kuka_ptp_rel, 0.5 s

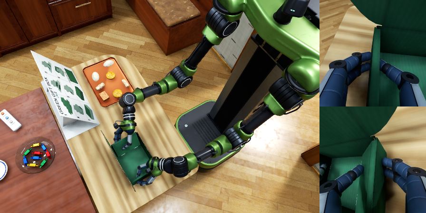R joints 0 22 81 67 -73 69, 720 -68 59, 61 37 -70, 16 -92 -36, 33, tips 0 -25 145, 12 24 146, -12 27 146. L joints -2 15 90 45 -61 68, 724 133 41, 77 0 -64, 2 -100 1, 3, tips 0 11 143, 12 -9 145, -12 -10 145. Torso joints 497. Base. Camera 846 356 1319, -29 -36 -88, -85 53 7

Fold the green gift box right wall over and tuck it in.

R: PTP_REL {A1 -6.21, A2 3.58, A3 -2.06, A4 -22.23, A5 -2.44, A6 14.19}
R: GRIP(9.8)
R: SET_thumb({thumb_x 0.0, thumb_y 6.0, thumb_z -1.2})
R: SET_index({index_x 0.0, index_y -6.7, index_z -1.8})
R: SET_middle({middle_x 0.0, middle_y -4.1, middle_z -1.0})
L: GRIP(0.0)
